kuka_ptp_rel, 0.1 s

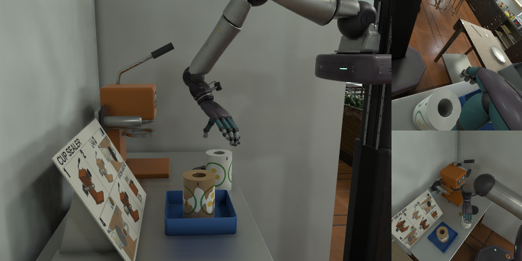R joints 3 76 -30 76 -128 -78 4, 472 -105 176, 0 0 -100, -54 84 0, 96, tips 15 -21 118, 21 115 119, 4 115 120, -12 116 117, -28 112 97. Torso joints 911. Base. Camera 836 1015 476, -23 -95 -22, -97 24 0

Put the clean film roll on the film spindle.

PTP_REL {A1 0.07, A2 0.40, A3 0.10, A4 -0.36, A5 0.10, A6 0.10, A7 0.06}
